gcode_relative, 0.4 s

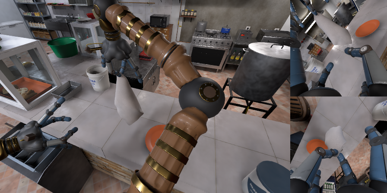R 663 -492 445, 18 -10 -98, 56 -81 18, 0, tips 0 -15 178, 116 0 177, 1 4 178, -116 0 177. L 579 -198 274, 33 -91 -26, -94 -34 0, 60, tips 0 40 179, 146 0 158, 0 -40 179, -146 0 158. Camera 88 -375 771, 70 -30 -65, -40 -92 -1

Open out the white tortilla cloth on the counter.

T1 G91 G1 X0.0 Y0.0 Z0.0 A0.0 B0.0 C0.0 S0.0
T2 G91 G1 X0.0 Y0.0 Z0.0 A0.0 B0.0 C0.0 S59.8
